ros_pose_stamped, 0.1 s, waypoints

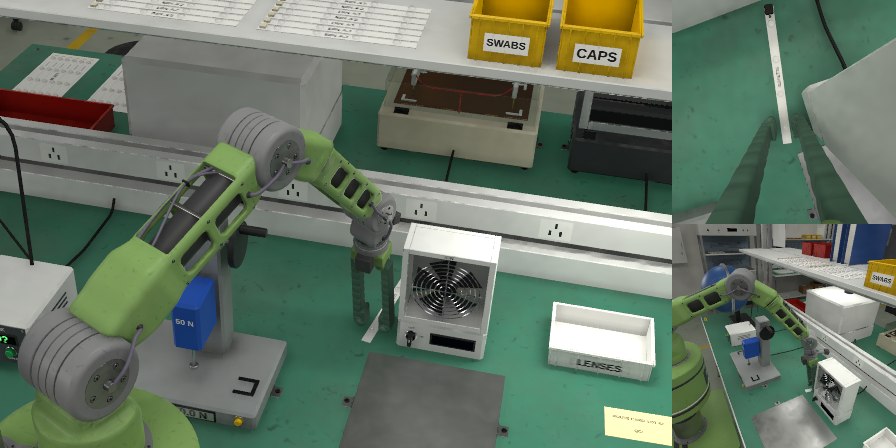R 723 -304 853, 17 -3 -98, -18 -98 0, 29. Camera -844 -570 2210, 80 18 -58, 24 -97 2
pose: {position: {x: 0.7228, y: -0.3037, z: 0.8528}, orientation: {x: 0.992, y: -0.092, z: 0.088, w: 0.008}}
gripper: {position: 0.0293}

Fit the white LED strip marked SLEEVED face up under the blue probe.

pose: {position: {x: 0.7230, y: -0.3035, z: 0.8503}, orientation: {x: 0.992, y: -0.092, z: 0.088, w: 0.008}}
